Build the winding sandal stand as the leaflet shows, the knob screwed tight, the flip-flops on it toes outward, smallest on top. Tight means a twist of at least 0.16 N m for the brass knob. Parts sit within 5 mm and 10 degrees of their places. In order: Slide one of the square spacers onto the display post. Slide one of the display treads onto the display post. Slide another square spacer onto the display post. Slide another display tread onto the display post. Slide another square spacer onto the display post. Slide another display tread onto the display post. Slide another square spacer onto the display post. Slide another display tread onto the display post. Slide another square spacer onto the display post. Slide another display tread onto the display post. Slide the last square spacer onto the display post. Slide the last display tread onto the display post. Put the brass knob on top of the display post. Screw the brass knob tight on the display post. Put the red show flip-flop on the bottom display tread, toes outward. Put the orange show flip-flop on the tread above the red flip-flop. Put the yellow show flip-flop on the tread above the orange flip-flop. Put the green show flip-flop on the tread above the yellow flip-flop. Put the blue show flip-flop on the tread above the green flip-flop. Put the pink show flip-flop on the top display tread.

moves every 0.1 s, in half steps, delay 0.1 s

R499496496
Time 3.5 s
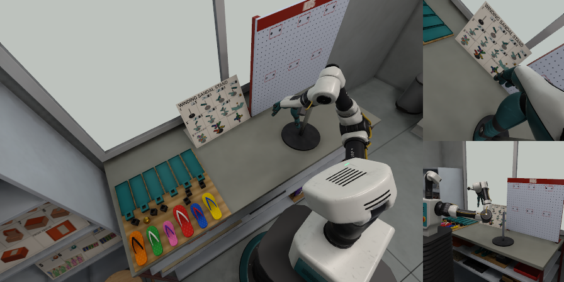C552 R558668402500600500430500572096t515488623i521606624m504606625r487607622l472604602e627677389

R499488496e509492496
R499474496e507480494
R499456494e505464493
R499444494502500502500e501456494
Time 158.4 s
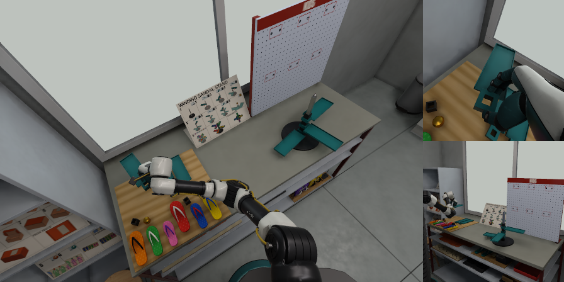C552 R405699356474595481436498577033t515523624i525571626m506571625r490542556l478541551e506696336

B476482454
B471479446
B468477440
R501494494500500502500 B465476434
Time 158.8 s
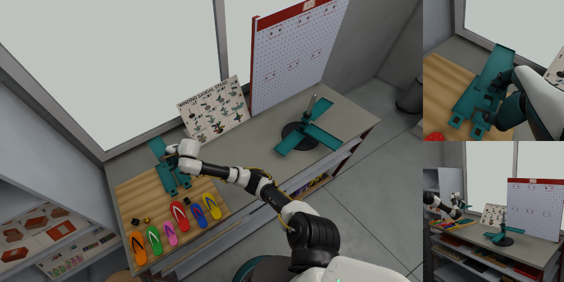C552 R438699382471595485449498586033t515523624i525571626m506571625r490542556l478541551e537696348

B463475431
B461474429
B461474428
B462474429
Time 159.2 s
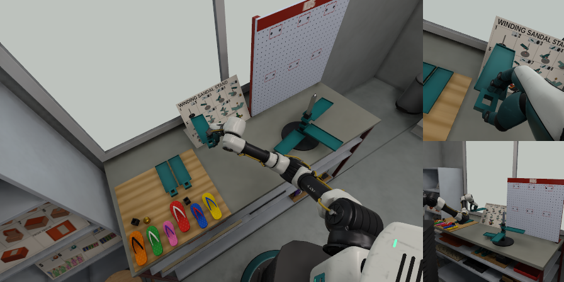C552 R489699409468594492468497595033t515523624i525571626m506571625r490542556l478541551e579696355

B465476434
R497496497 B468477439
B472480446
B476483453
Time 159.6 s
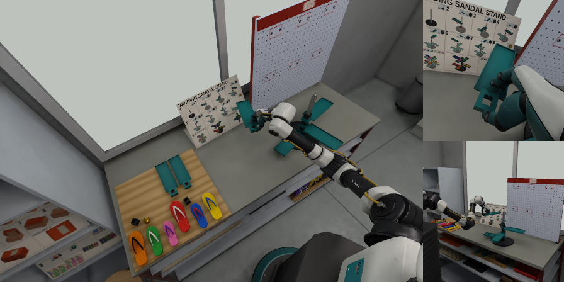C552 R541699424467594498487497599033t515523624i525571626m506571625r490542556l478541551e616696354

B480486463
B486490474
B492494485
hold
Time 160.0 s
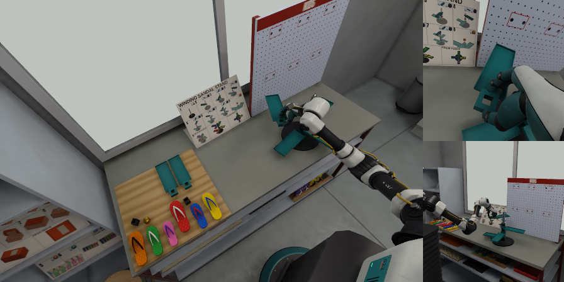C552 R568698428467594501497497600033t515523624i525571626m506571625r490542556l478541551e631696351

hold
R505478505500494500500 B500500500
R521454510500488500500t505538485r500501499l500501500
R538428516500482500500
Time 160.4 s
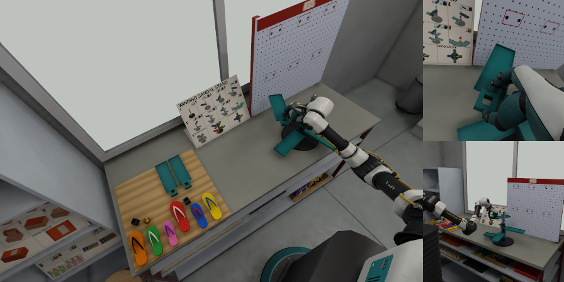C552 R571696429467594501495498600033t515523624i525571626m506571625r490542556l478541551e637692353

R548414520500476500500
R553402525500470502500
R556402529500468502500
R562408531500466502500
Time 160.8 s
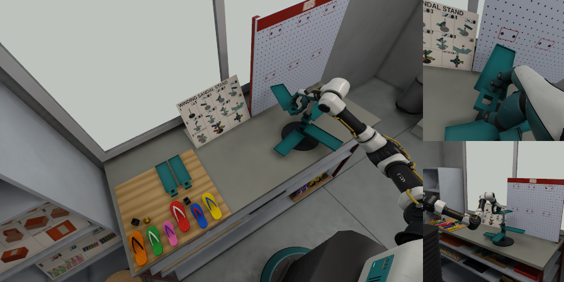C552 R580681433467594495479498598033t515523624i525571626m506571625r490543556l478542551e646679358

R567422534500464500500
R569436536500464500500
R562454531500466502500
R555476525500470500500
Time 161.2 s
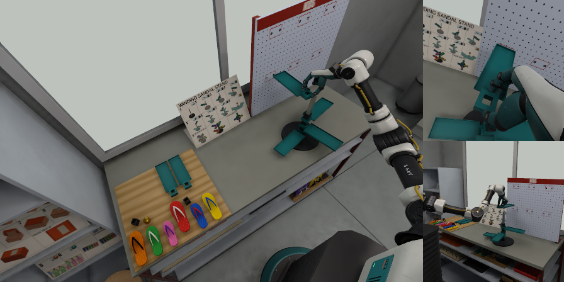C552 R594665440469594486455499589033t515523624i525571626m506571625r490543556l478542551e643666364

R545494519502474500500
R529514510502482500500
R515524503502490500500
R506518499
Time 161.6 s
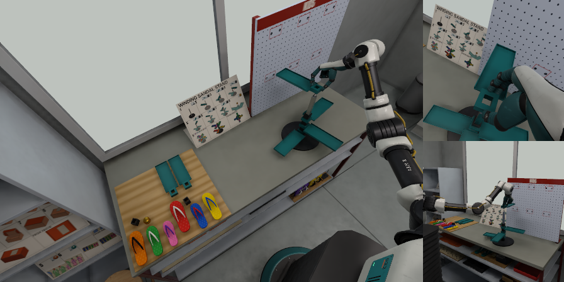C552 R604664445472594480439499579033t515523624i525571626m506571625r490543556l478542551e636658367

hold
R501496496i496476492
hold
hold
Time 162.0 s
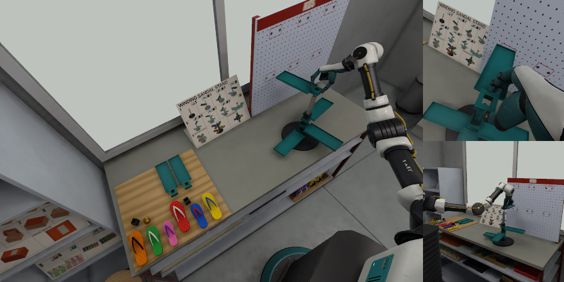C552 R605667446473594479437499578033t515523624i523571625m506571625r490543556l478542551e637659367

R501504494
R501510494
R501512494502498500500
R499510494502498502500
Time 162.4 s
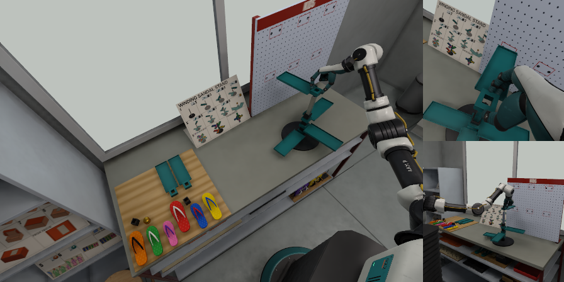C552 R605669446473594479437499578033t516522624i523571625m506571625r490543556l478542551e638660366

R499510496
R501510496
R501512496
R499510496
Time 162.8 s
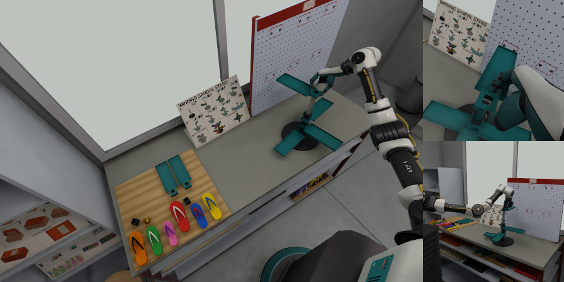C552 R605671446472594480437498577033t516522624i523571625m506571625r490543556l478542551e640661365

hold
hold
R501498496
Rt503539485m500483494
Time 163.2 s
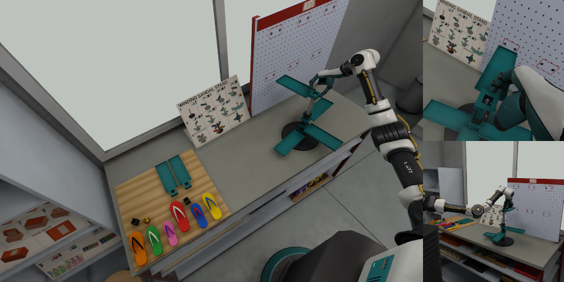C552 R605673446472594480436498577033t516522624i523571625m506571625r490543556l478542551e641662365

hold
R501498496
R499514496502500500500
R497536497
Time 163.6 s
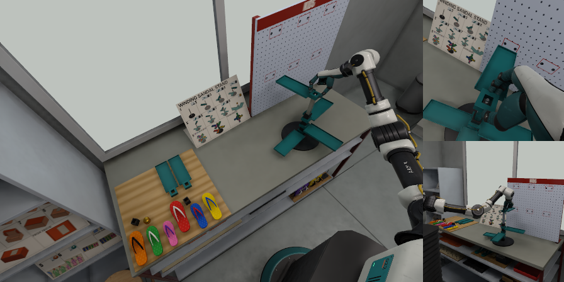C552 R605674446472594480436498577033t516522624i523571625m506571625r490543556l478542551e642663365

R498560498502498502500t502539485
R498576500504496501500
R500582498504496501500
R500576498
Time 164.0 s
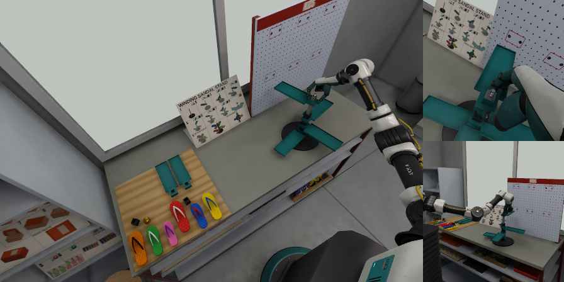C552 R604688446473594481435497576033t515522624i523570625m506570625r490543556l478542551e647668362

R500560498502498502500
R500542498
R499528496i498477493
R499522496
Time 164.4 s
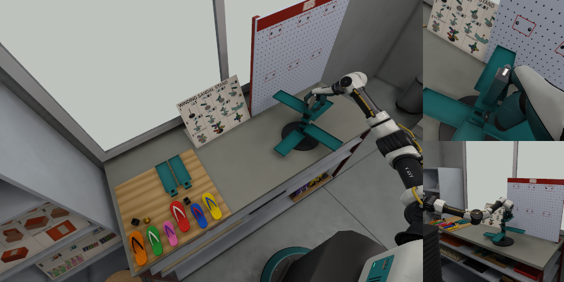C552 R604700446473594481434496575033t515522624i523571625m506570625r490543556l478542551e649671360

hold
hold
R500504498
hold
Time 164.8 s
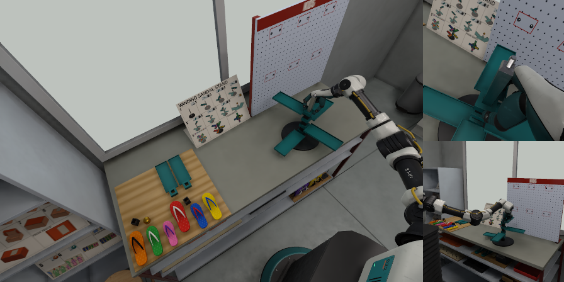C552 R604702446472594482434495575033t515522624i523571626m506571625r490543556l478542551e649672360

Rt501531490i499483495m500487495
Rt500511498i500494499m500495499
Rt500499500i500501500m500501500
Rt500497500i499503500m500503500
Rt499496500i499505500m500505500
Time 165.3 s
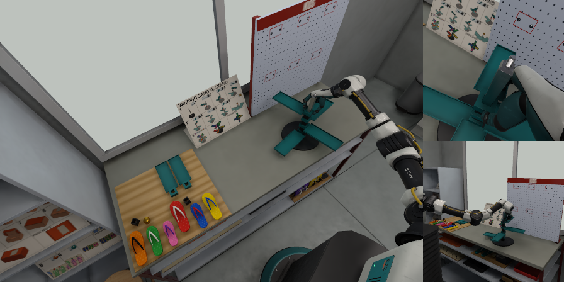C552 R605702446472594482434495575038t516519624i523573626m507572625r490543556l478542551e649672360

Rt499490499i500511499m500513500r500498504l501498503
Ri501508500m499515501r500499504l500499503
Rt500495500m499514501r500498507l500499504
R501494496t500500501r500499504
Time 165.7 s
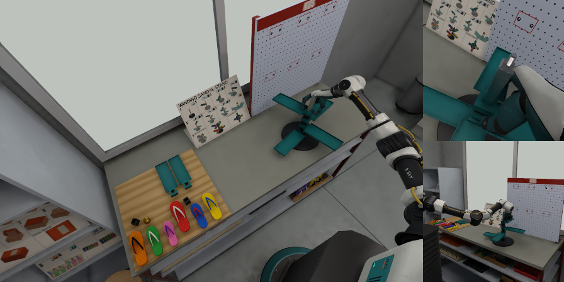C552 R604703446472594482434495575058t515510624i524582626m506585625r490541560l478541554e649672360

R509478502501500496500i500499500r500500503l501498504
R520456514505500493500t500502500m500500501r500500502
R532438526508504490500m500494500r500500502l501499503
R538426531510508490500m500493500r500500502
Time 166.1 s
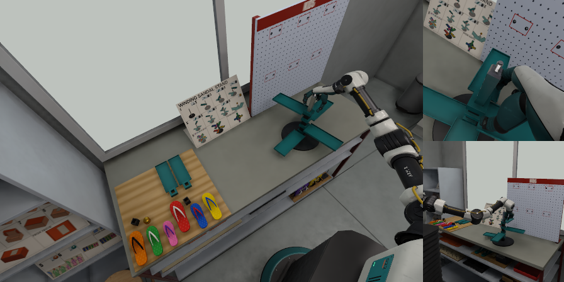C552 R609695450476596485435496575057t515512624i524581626m506587626r490541564l479539558e645669362

R520402518506514492500r500500502
R498380498501520496500l500500501
R483368487500524498500
R478364484500526500500
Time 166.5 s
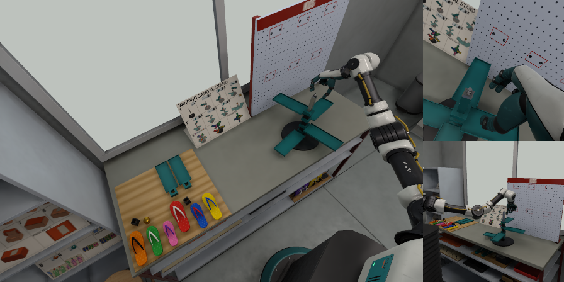C552 R611676453478597489443496582054t515512624i524581626m506582626r490541566l479539559e641663365

R474364485498528500500
R475368487498528500500
R470370484498530500500
R467372481498532502500
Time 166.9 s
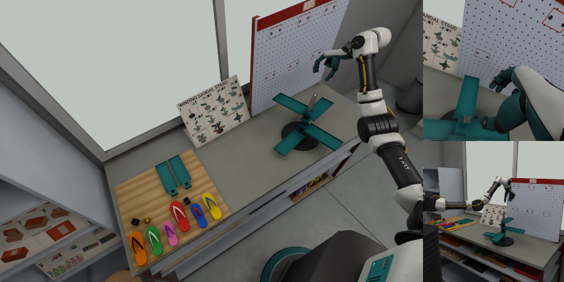C552 R605648451476597493462497592054t515512624i524581626m506582626r490541566l478539560e627653369

R460376478498538502500
R455384473497546503500
R448414469497552505500
R441446466499554506500
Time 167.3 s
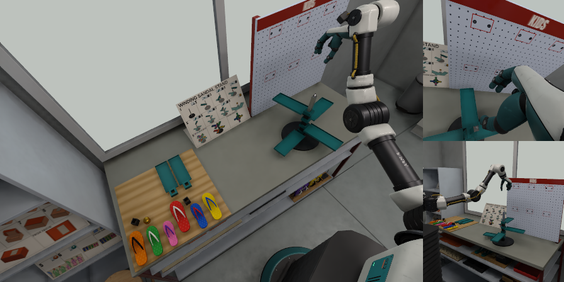C552 R595621446471596501497498600054t515512624i524581626m506582626r490541566l478539560e605633367

R437494465499556506500
R437534465500556508500
R444574468500550508500
R450602470501542506500
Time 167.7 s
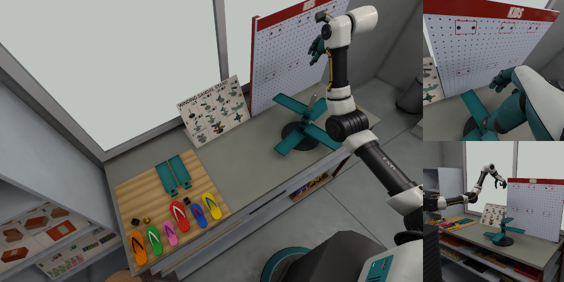C552 R583624440468594512532499595054t515512624i524581626m506582626r490541566l478539560e596641365

R459618474501532504500
R464626477501526504500
R469626482501520504500
R472628484501518504500
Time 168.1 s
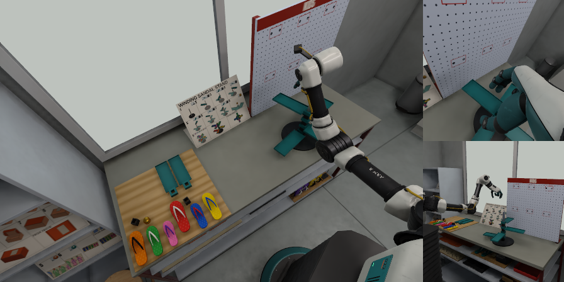C552 R574653436468592522555499583054t515512624i524581626m506582626r490541566l478539560e595673360

R476628485501516504500
R478630484501514504500
R478630482500514502500
R480630482500514502500
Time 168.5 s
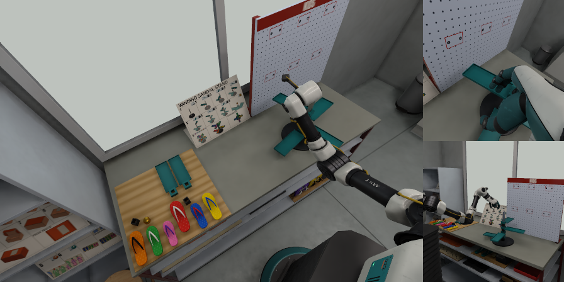C552 R570678434469591526563500577054t515512624i524581626m506582626r490541566l478539560e598688354

R480628486502512502500
R483626489503512503500
R483628487503512503500
R482626485502512502500
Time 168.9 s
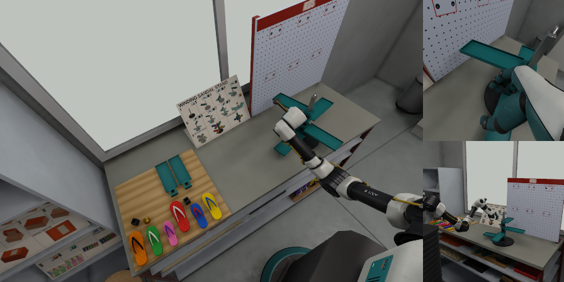C552 R565709431470590531571500570054t515512624i524581626m506582626r490541566l478539560e602706340

R482618485502512502500
R485608487503512503500
R490584490500508502500
R495556495500506502500
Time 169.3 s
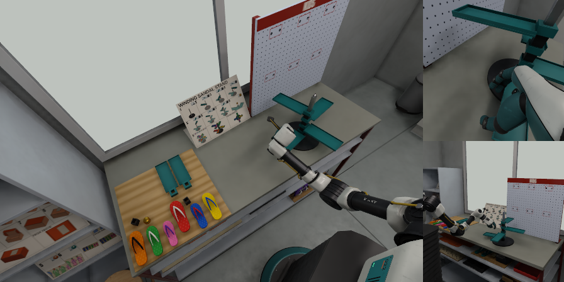C552 R562731429471590534576500565054t515512624i524581626m506582626r490541566l478539560e601711333

R500526498
hold
R499496496
hold
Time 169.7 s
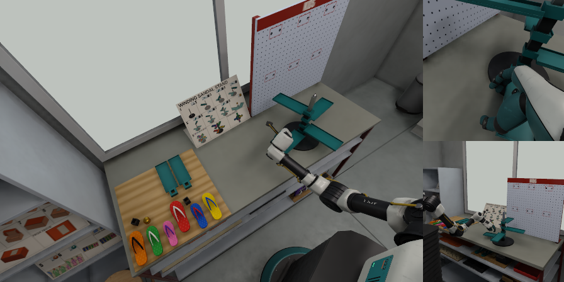C552 R562737429471589535578501563054t515512624i524581626m506582626r490541566l478539560e600712331

hold
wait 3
R500494498
hold
R500496498
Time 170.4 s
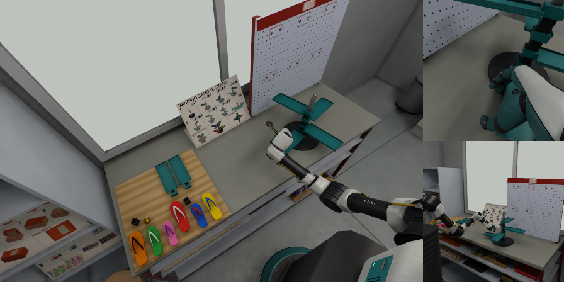C552 R562737429471589535578501563054t515512624i524581626m506582626r490541566l478539560e600712331

hold
B502502503
B506507511
B512516522
B519525534
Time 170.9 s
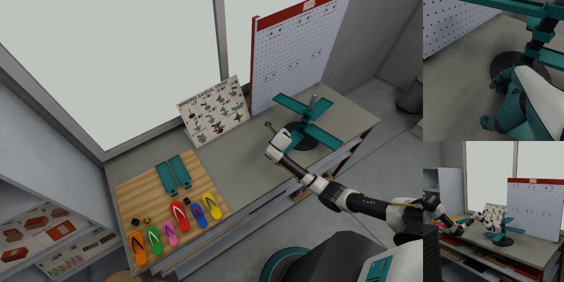C552 R556737428470589534576501565054t515512624i524581626m506582626r490541566l478539560e593712330

B525532545
B530539555
B533545564
B536549569
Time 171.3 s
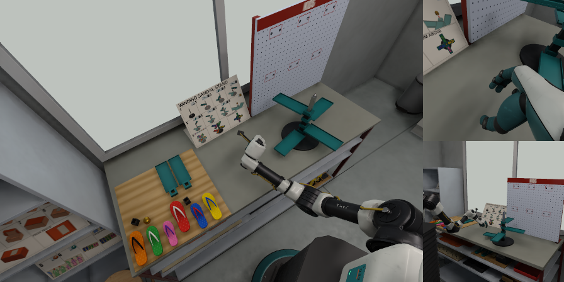C552 R511737416466589529566501575054t515512624i524581626m506582626r490541566l478539560e560712324

B538552573
B538553574
B538554575
B538553574
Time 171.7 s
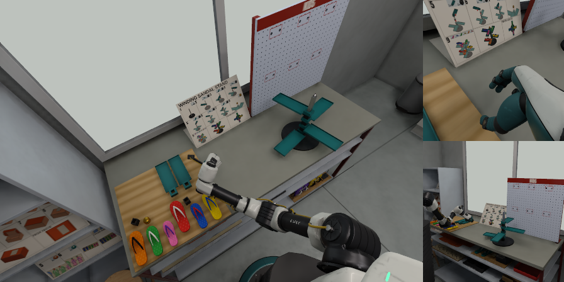C552 R448737385460589521548501588054t515512624i524581626m506582626r490541566l478539560e516712306

B537550570
B534545564
B529539555
B525533547
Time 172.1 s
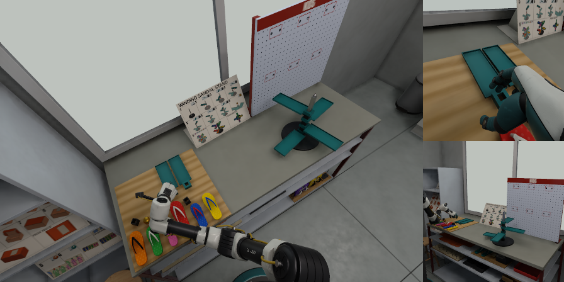C552 R398737344457589512529500596054t515512624i524581626m506582626r490541566l478539560e483712283

B519525536
B513517525
B507509512
hold
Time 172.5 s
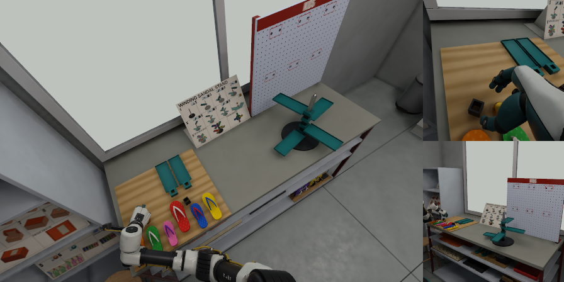C552 R378737323456589508519500598054t515512624i524581626m506582626r490541566l478539560e472712273

hold
hold
R499496496
hold
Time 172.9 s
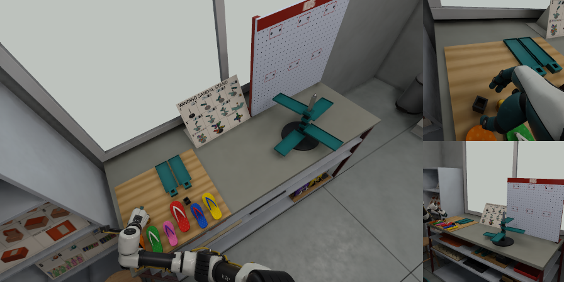C552 R378737323456589508519501598054t515512624i524581626m506582626r490541566l478539560e470712271

hold
hold
hold
R497510505t500505500i500495500m501495500
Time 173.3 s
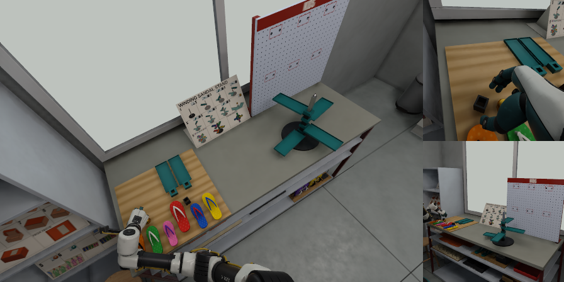C552 R378737322456589508519501598054t515512624i524581626m506582626r490541566l478539560e470712271

R490524508
R487532507502502502500t500501500i500499500m500499500
R489532505t501510499i500496499m500495499r500500499l501500499
R492530500t500499500i500499500m500499500r500499500l501500500
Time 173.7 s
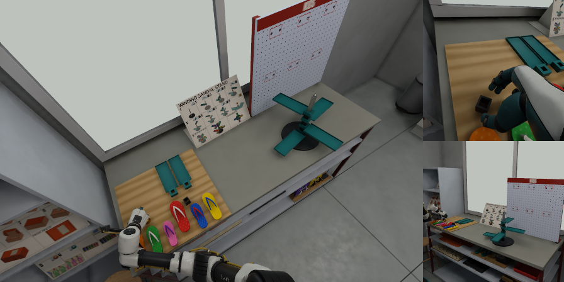C552 R375743324455589509520500598047t515516624i524578626m506578626r490541566l478539560e468711271

R494524499t501508499i500495499m500495499r500500499l500500499
R498512498t500497500i500501500m500501500r500500501l500500501
R500500500500500500500
hold
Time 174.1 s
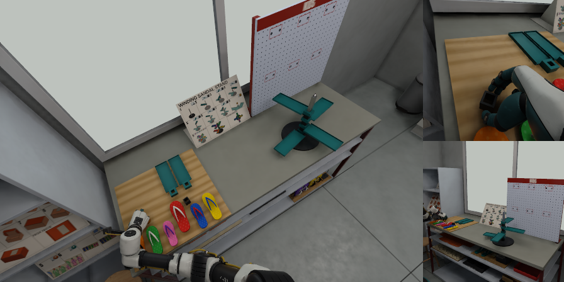C552 R374747324455589509520500598038t516521624i524574625m506575625r490540566l479539559e468711270

hold
Rt500504500i500496500m500495500
Rr500500499
Ri500496500l500500499
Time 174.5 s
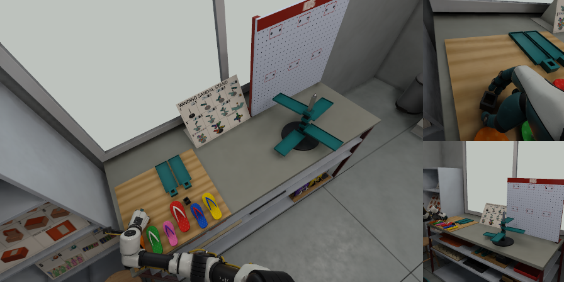C552 R374747324456589509520500598037t515521624i524573625m506573625r490541567l479539560e467711270

Rt500503500i500496500m500495500
Ri500496500
Rt500503500i500496500m500496500
Ri500496500m500495500
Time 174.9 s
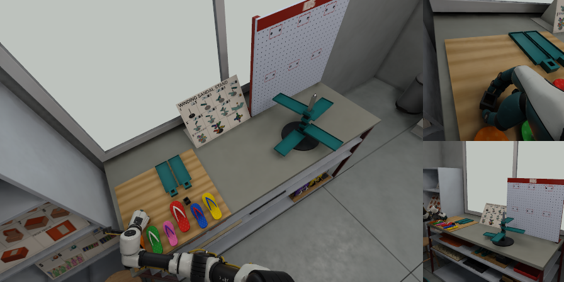C552 R374747324456589509520500598030t515523624i524569625m506568625r490540566l478539559e467711270

Rt500503500i500496500
Rt500503500i500496500m500495500
Rt500498500i500496500m500501500
Rt500505499i500499499m500498499
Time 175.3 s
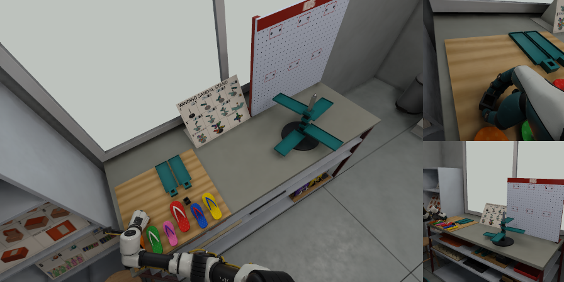C552 R374747324456589509520500598025t515524624i524565625m507565626r490540566l478539559e467711270

Rt501512498i499497499m499495498r500500497l501501498
Rt501519496i499494498m499492497
Rt501516496r500500497l501501497
Rt501516496i499491498m500491497r500500497
